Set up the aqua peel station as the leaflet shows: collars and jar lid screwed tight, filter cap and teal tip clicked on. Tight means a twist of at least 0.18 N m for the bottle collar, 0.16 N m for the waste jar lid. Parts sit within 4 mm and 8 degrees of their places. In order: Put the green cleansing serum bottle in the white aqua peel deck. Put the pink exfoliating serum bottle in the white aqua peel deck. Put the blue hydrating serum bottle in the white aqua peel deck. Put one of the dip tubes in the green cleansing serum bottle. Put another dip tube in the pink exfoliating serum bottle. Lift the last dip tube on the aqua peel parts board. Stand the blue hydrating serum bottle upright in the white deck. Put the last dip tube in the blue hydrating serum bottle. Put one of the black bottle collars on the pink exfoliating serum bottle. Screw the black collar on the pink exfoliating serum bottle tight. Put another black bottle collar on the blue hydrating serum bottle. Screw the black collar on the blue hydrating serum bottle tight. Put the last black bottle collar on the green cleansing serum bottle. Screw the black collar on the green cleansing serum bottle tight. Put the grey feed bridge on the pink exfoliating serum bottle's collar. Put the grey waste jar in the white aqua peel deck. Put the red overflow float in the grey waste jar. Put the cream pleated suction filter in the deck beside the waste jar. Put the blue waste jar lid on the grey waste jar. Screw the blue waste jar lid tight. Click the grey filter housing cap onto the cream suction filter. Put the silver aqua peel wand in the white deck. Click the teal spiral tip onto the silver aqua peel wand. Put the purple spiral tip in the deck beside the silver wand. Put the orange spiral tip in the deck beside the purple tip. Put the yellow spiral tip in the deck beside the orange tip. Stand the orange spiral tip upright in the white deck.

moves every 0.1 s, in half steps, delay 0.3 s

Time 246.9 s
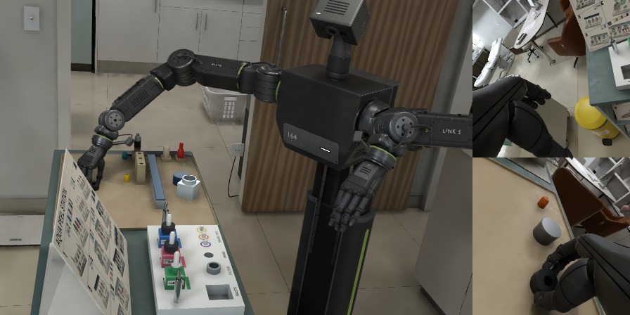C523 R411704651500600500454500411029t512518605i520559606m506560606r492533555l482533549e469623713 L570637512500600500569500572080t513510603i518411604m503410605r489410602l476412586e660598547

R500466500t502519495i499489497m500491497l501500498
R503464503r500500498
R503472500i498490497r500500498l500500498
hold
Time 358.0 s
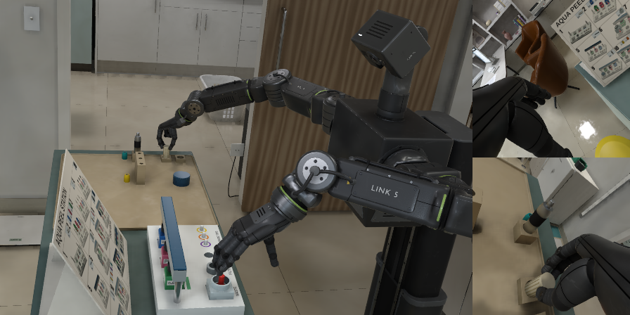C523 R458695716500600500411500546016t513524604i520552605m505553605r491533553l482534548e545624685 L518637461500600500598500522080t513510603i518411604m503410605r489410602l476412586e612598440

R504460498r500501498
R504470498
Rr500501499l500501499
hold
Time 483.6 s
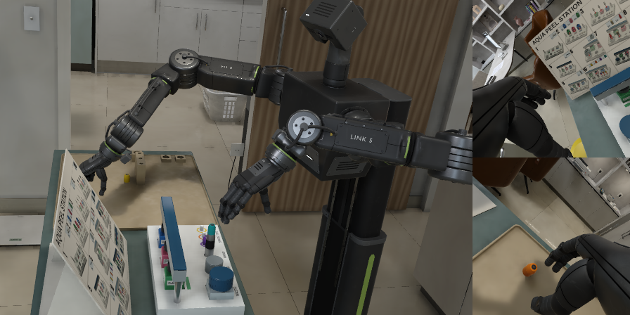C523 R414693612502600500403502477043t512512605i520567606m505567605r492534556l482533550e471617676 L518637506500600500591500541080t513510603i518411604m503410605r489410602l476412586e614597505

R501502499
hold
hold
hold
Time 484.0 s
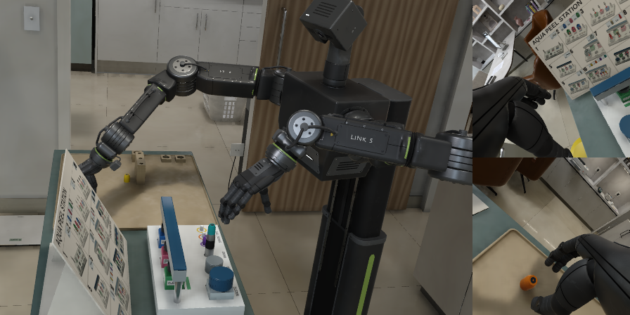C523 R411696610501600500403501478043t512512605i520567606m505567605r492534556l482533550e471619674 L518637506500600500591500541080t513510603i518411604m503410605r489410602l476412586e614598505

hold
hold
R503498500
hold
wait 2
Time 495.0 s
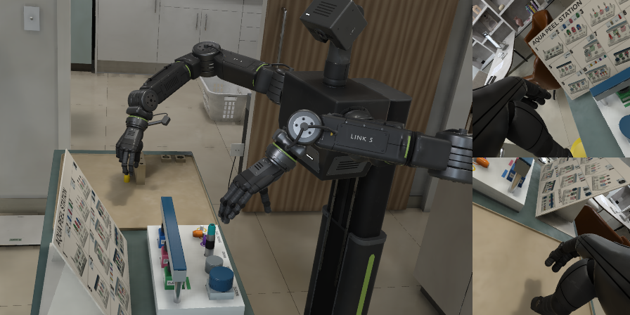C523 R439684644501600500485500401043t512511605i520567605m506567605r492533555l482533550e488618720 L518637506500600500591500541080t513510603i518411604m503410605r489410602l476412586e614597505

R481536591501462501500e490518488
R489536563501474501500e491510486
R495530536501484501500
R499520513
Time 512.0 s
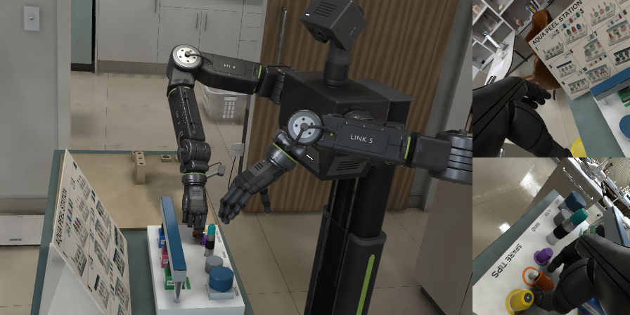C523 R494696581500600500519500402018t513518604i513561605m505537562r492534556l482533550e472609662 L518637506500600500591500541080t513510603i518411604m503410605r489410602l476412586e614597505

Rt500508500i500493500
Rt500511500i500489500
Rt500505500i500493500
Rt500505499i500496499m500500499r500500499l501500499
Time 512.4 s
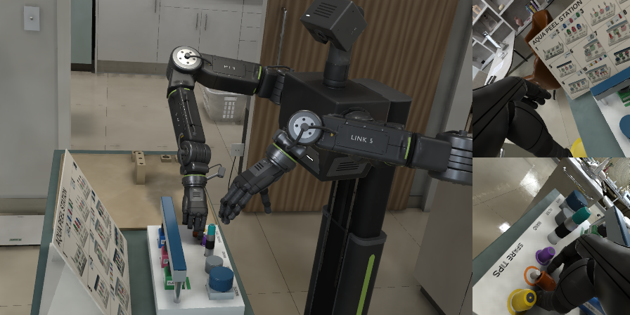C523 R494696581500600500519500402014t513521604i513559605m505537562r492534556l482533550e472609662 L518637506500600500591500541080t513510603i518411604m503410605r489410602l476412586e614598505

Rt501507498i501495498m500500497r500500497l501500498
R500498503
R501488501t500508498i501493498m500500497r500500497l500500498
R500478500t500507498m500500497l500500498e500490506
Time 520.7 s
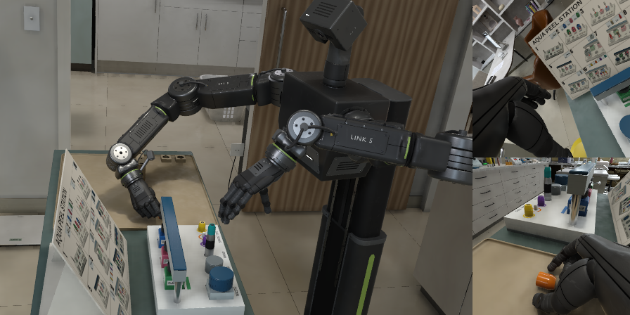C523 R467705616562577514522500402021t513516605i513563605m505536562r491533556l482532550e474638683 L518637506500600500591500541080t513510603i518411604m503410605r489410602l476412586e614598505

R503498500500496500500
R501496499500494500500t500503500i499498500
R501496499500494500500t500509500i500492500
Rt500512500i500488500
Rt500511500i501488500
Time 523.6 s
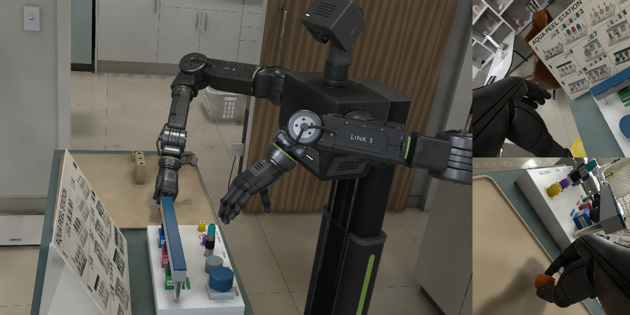C523 R468701616469595492525501403006t513527605i513552606m505538554r492535548l482534544e480627708 L518637506500600500591500541080t513510603i518411604m503410605r489410602l476412586e614598505

R506498503486500544500
R503500503488500543500
R503500503489500539500
R503500503490500532500
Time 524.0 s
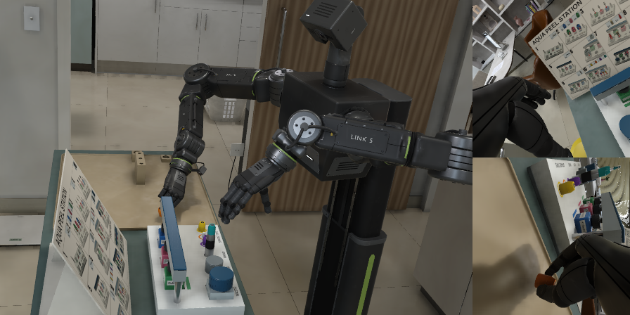C523 R468701615445582486525501403006t513527605i513552606m505538554r492535548l482534544e485637713 L518637506500600500591500541080t513510603i518411604m503410605r489410602l476412586e614598505

R503500503493500523500
hold
hold
R501498501500500503500
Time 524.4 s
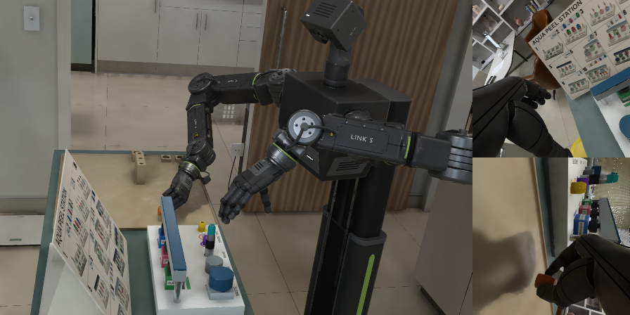C523 R468701616429567482525500403006t513527605i513552605m505538554r492535548l482534544e489643715 L518637506500600500591500541080t513510603i518411604m503410605r489410602l476412586e614598505

hold
hold
R501504501
R501510501
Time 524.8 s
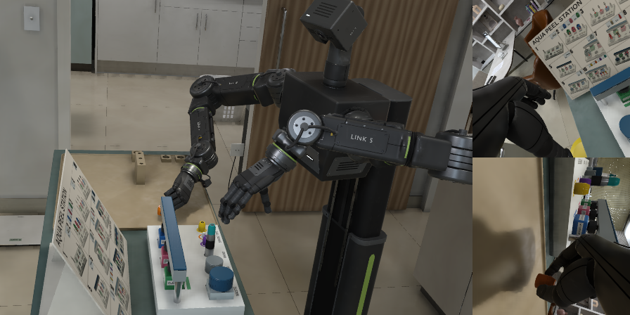C523 R468701616426564481525500403006t513527605i513552605m505538554r492535548l482534544e489644715 L518637506500600500591500541080t513510603i518411604m503410605r489410602l476412586e614598505

R501512501
R501512501
R501512501
R501512501
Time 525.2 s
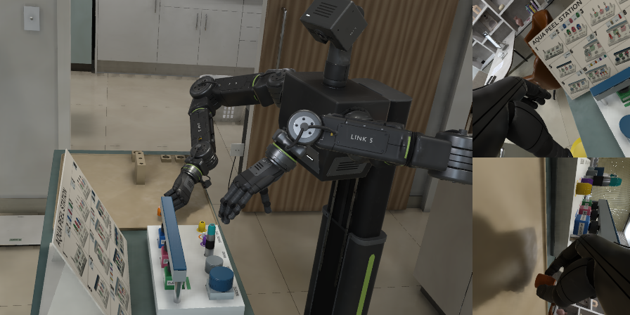C523 R468702615426564481525500403006t513527605i513552606m505538554r492535548l482534544e490645715 L518637506500600500591500541080t513510603i518411604m503410605r489410602l476412586e614598505

R501512501
R501510501t500506498i501494498
Rt500502500i500498500
Rt500499500i500501500
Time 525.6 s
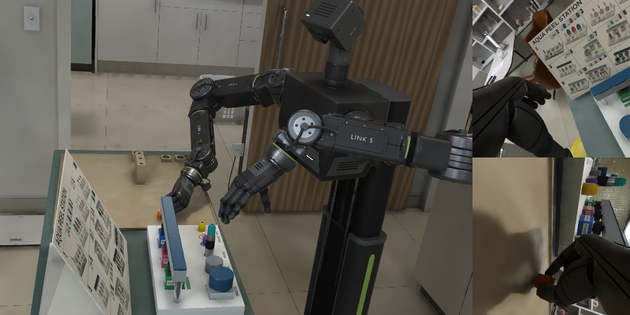C523 R468704615426564481525500403006t513527605i513552606m505538554r492535548l482534544e490646715 L518637506500600500591500541080t513510603i518411604m503410605r489410602l476412586e614598505

Rt501499500i500501500
Rt501498500i500502500
Rt501498500i500503500
Rt500495500i500505500m500500501r500500501l500500501
Rt500490500i500510500m500499504r500498502l500500502
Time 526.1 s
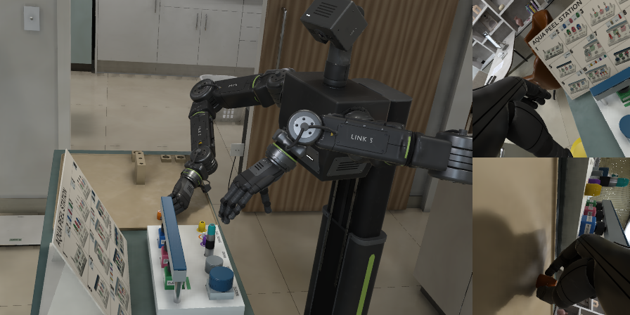C523 R468705615426564481525500403009t512524605i513554606m505538554r492535548l482534544e490646715 L518637506500600500591500541080t513510603i518411604m503410605r489410602l476412586e614598505

Rt500490500i500509500m500500504r500499505l500500503
Rm500500505
Rm500500504r500500503l501498503
Rm500499503r500500503l501499503
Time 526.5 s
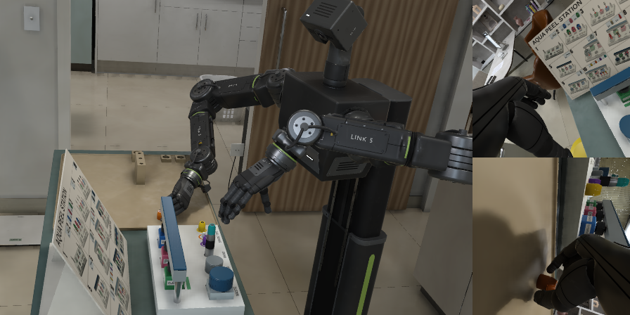C523 R468705615426564481525500403022t513516605i513564606m505537557r492533551l482534546e490646715 L518637506500600500591500541080t513510603i518411604m503410605r489410602l476412586e614598505

Rm500500502r500500502l500500501
Rm500500501l500500501
hold
hold
R501482501t500499500i500501500
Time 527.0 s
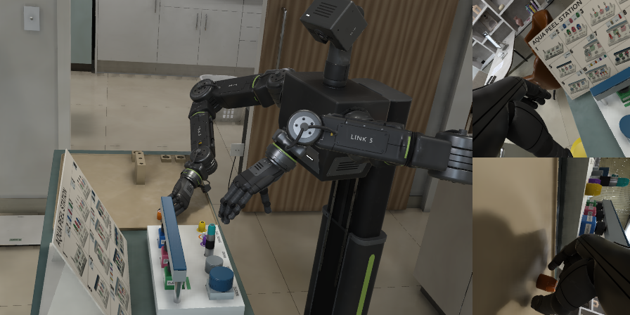C523 R468705615426564481525500403026t513513605i513566606m505537562r492534555l482533549e490646715 L518637506500600500591500541080t513510603i518411604m503410605r489410602l476412586e614598505

R500464500501500499500
R500456500502496489500
R499460501507492477500
R497466503510488466500
R496468502511486461500e470416489
R496468502512486460500e468410479
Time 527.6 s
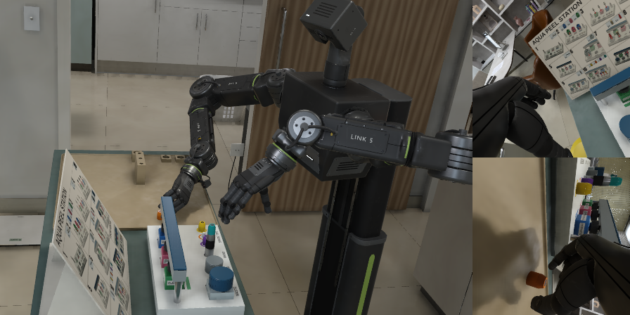C523 R468700615428567481526500403027t513512605i513566606m505537562r492534555l482533549e488641715 L518637506500600500591500541080t513510603i518411604m503410605r489410602l476412586e614598505

R494470500515486460500e466406469
R494472500515486460500e468406460 Le500500500
R492474500517488461500e474418457 Le500498500
R489476501515488465500e482448467
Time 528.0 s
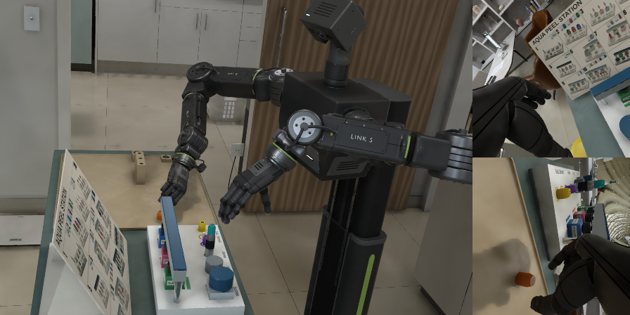C523 R468695616447583481534501406027t513512605i513566606m505537562r492534555l482533550e483627713 L518637506500600500591500541080t513510603i518411604m503410605r489410602l476412586e614597505

R490482499514490470500e488482478
R494488500510490474500e491502481
R497494500510492477500
R497504500512492475500
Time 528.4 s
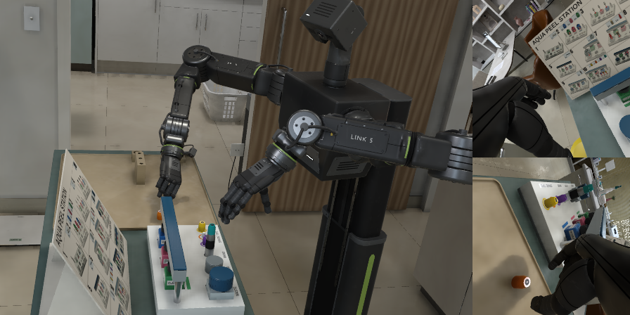C523 R467692616468594487541501409027t513512605i513566606m505537562r492534555l482533550e480617707 L518637506500600500591500541080t513510603i518411604m503410605r489410602l476412586e614597505

R497512500514490472500
R496516499514490472500
R497518497514490472500
R500520497510492480500
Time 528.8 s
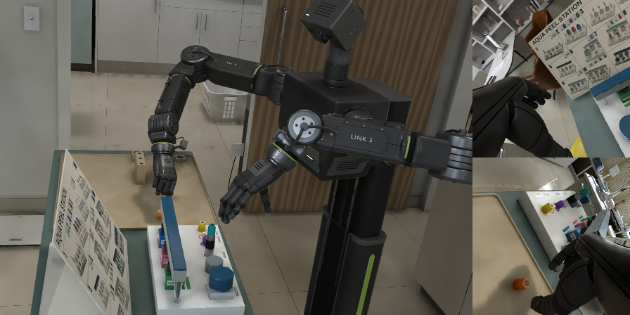C523 R466691616483598492546501411027t513512605i513566606m505537562r492534555l482533550e478619703 L518637506500600500591500541080t513510603i518411604m503410605r489410602l476412586e614597505

R501520499506494487500
hold
hold
hold
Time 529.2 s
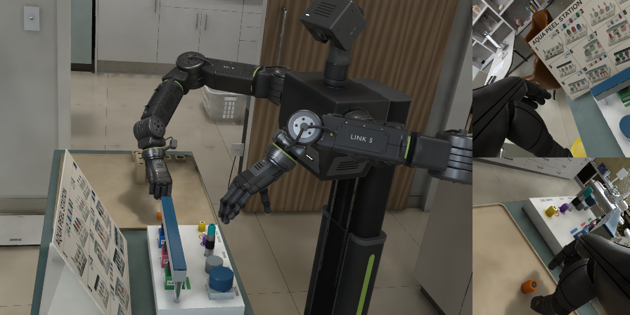C523 R466695615498600499552500414027t513512605i513566606m505537562r492534555l482533550e476622698 L518637506500600500591500541080t513510603i518411604m503410605r489410602l476412586e614598505

hold
R501500501t500499500i500502500m500500501
Rt500494501i501507501m499501510
Rt500487500i504515500m499512529
Rt500482499i505518499m499537539
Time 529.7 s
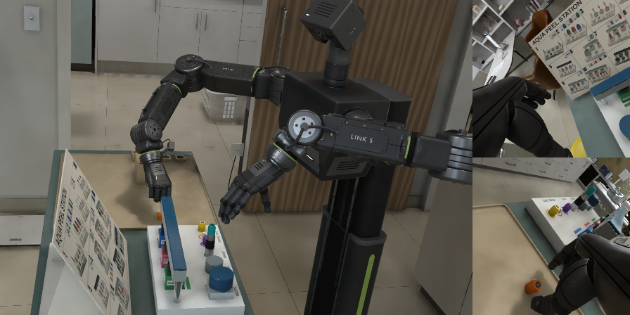C523 R466696615500600500552500415027t513512605i513567606m505537562r492534555l482533550e475623697 L518637506500600500591500541080t513510603i518411604m503410605r489410602l476412586e614598505

Rt500484498m500548530
Ri504507498m501539512
Rm501521501
hold
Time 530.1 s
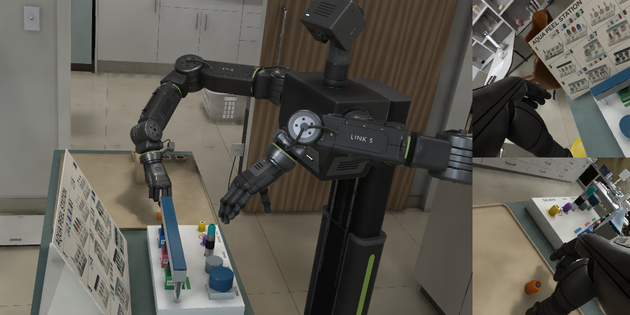C523 R466696615500600500552500415072t513493604i517586605m504569604r492534555l482533550e475623697 L518637506500600500591500541080t513510603i518411604m503410605r489410602l476412586e614598505

hold
Rt500505501i500496500m500493500
Rt500510501i500491500m500488500
Rt500514501i500492499m500488500
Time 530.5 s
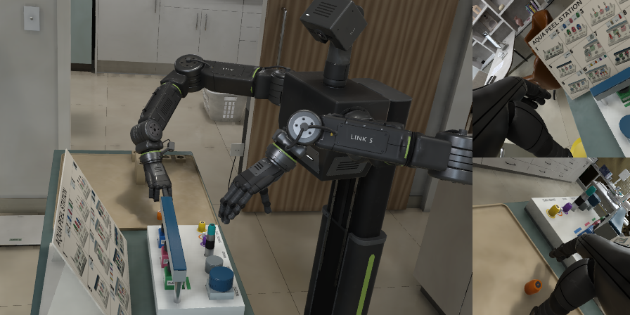C523 R466696615500600500552500415081t512490603i520585606m505590605r492534555l482533550e475623697 L518637506500600500591500541080t513510603i518411604m503410605r489410602l476412586e614598505

Rt500512500i500495498m500488500
Rt500511500i500494499m500488500
Rt500502500i500499500m500499500
Rt500507500i500495500m500497500r500500499l500500499
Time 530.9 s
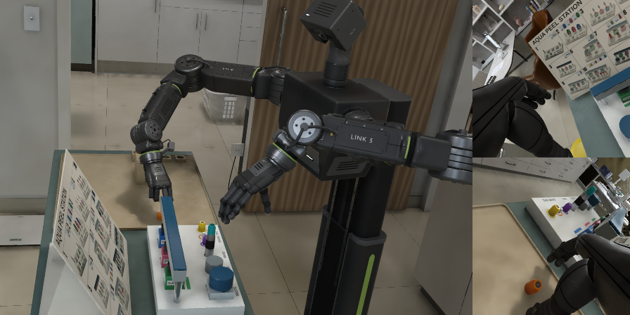C523 R466696615500600500552500415059t513504605i520575605m505575605r492534555l482533550e475623697 L518637506500600500591500541080t513510603i518411604m503410605r489410602l476412586e614598505

Rt500503500i500495500m500497500r500500501l500500501
Rt500503500r500500501l500500501
Rt500503500i500498500r500501500
Rt500501500r500501500
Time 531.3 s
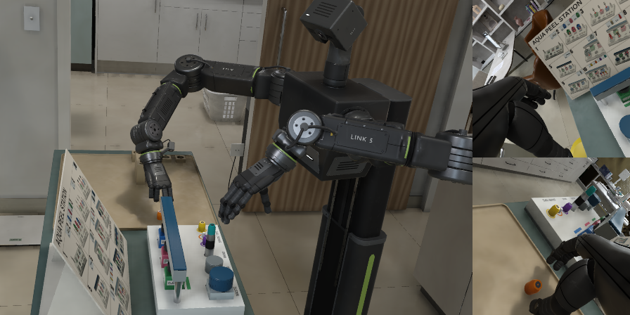C523 R466696615500600500552500415046t513511605i520569605m505569605r492534555l482533549e475623697 L518637506500600500591500541080t513510603i518411604m503410605r489410602l476412586e614598505

Rr499500500
Rt500499500r500499500
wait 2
R501508501
R500518500
R500528500
R500534503
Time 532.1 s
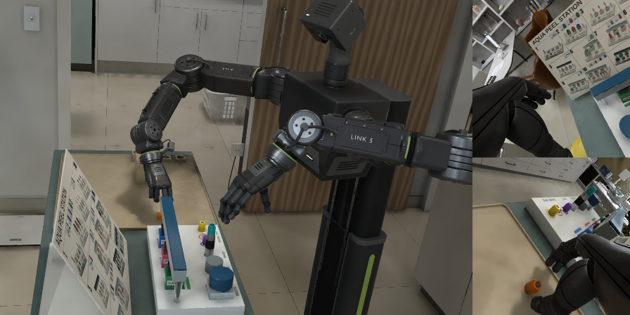C523 R466697615500600500552500415043t513512605i520568605m505567605r492533555l482533550e475623697 L518637506500600500591500541080t513510603i518411604m503410605r489410602l476412586e614598505

R503532503e498514490
R504526504e497506489
R503516503e498504493
hold
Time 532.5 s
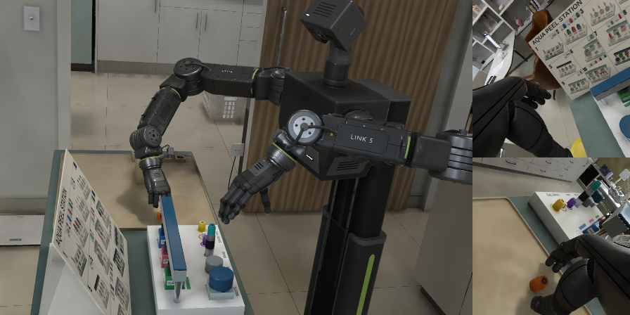C523 R466702615500600500552500415043t513512605i520568605m505567605r492533555l482533550e475626696 L518637506500600500591500541080t513510603i518411604m503410605r489410602l476412586e614597505

hold
Rt500503500i500497500m500497500
Rt500508500i500492500m500491500
Rt500512500i500488500m500488500
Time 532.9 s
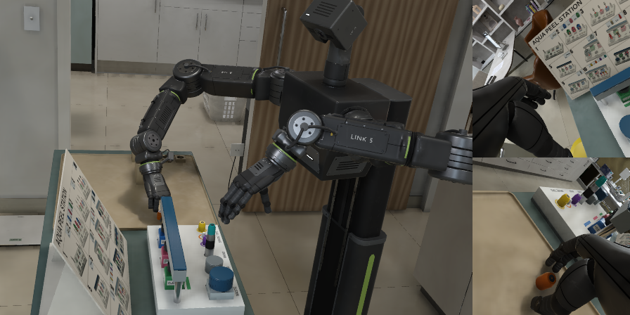C523 R466704615500600500552500415043t513512605i520568605m505567605r492533555l482533550e475627695 L518637506500600500591500541080t513510603i518411604m503410605r489410602l476412586e614597505

Rt500512500i500488500m500488500
Rt500511500i500489500m500492500
Rt500504500i500495500m500494500
Ri500497500m500499500
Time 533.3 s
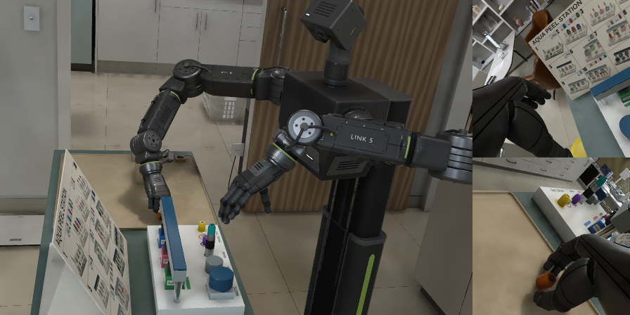C523 R466704615500600500552500415020t513523605i520556605m505555606r492533555l482533550e475627695 L518637506500600500591500541080t513510603i518411604m503410605r489410602l476412586e614597505

Rt500505498i500498499m500497498l500500499
Rt501511496i499496498m500496497r500500498l500500498
Rt501510497l501500498
R501498501i499496499m500495499r500500497l501500498
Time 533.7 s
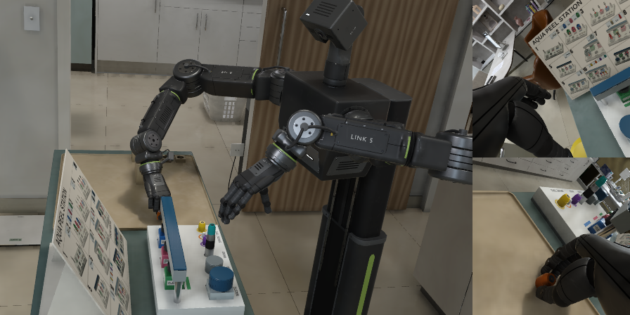C523 R466704615500600500552500415014t513525605i520551606m505552606r492533555l482533550e475626695 L518637506500600500591500541080t513510603i518411604m503410605r489410602l476412586e614597505

R501488501l501500498
R501476501m500494498r500500498
R500468503r500500498l500500498
R500468503
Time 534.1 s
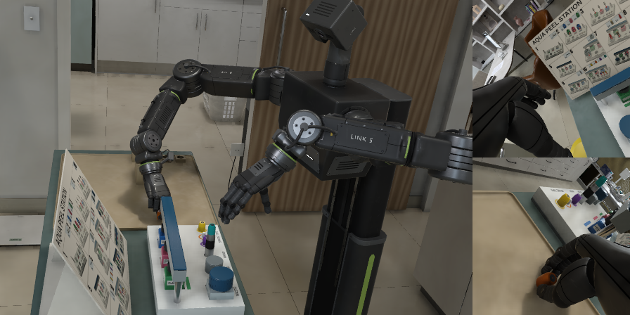C523 R466704615500600500552500415012t513527604i520551605m505552606r492533552l483533547e475626695 L518637506500600500591500541080t513510603i518411604m503410605r489410602l476412586e614597505

R501478501m500495498r500500498l500500498
R501488501
hold
Rr500501498l500501499
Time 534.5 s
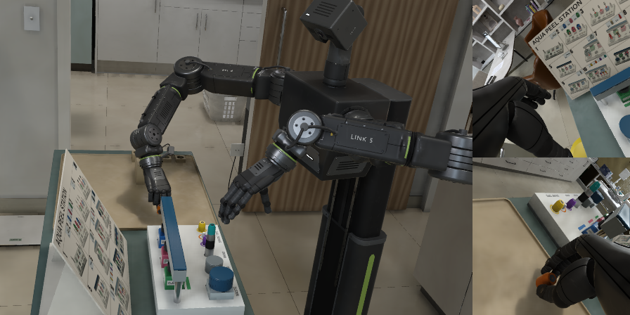C523 R466699615499600500552500415012t513527604i519551605m505551605r492533550l482533545e475624697 L518637506500600500591500541080t513510603i518411604m503410605r489410602l476412586e614597505

hold
R504498501
R515492498500494500500
R528486493500486500500r499501499l500501499
R549480482500474500500
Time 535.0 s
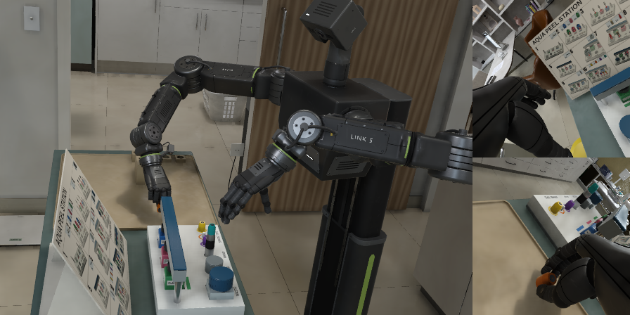C523 R466698615500600500552500415012t513527604i519551605m505551605r492534548l482534544e475624697 L518637506500600500591500541080t513510603i518411604m503410605r489410602l476412586e614597505

R565474470500464500500e489488465
R572468460500456500500e485486448
R571466451500454500500t500509498r500501500e483486436
R568464446501454499500
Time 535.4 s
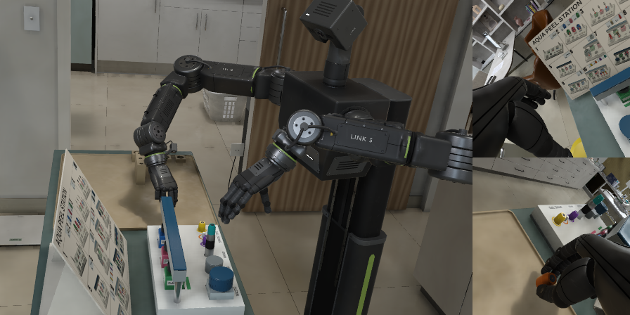C523 R473696612499600500563500422012t513527604i519551605m505551605r491535547l482535543e474623694 L518637506500600500591500541080t513510603i518411604m503410605r489410602l476412586e614597505

R565462443500454500500
R564462439499452499500
R564464436499452499500e493494407
R556470429500452500500e498494395
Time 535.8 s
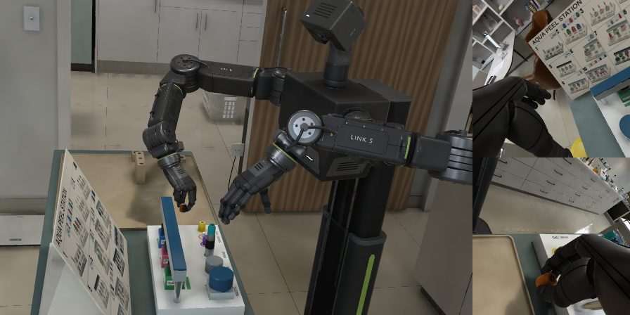C523 R485689603499600500582501443012t513527605i519551605m505551605r491535547l482535543e472620683 L518637506500600500591500541080t513510603i518411604m503410605r489410602l476412586e614598505

R549478426500456500500e505498391
R536494428500460500500e511508393
R527508438499466499500
R515522460499476499500
